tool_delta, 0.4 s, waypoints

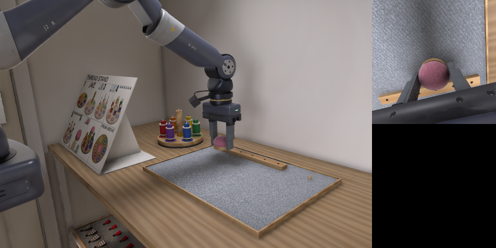R 93 270 806, 0 100 0, -64 0 77, 52. Base. Camera 333, -1 25 97, 100 5 0

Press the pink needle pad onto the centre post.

R474632436500500480490 B500500500
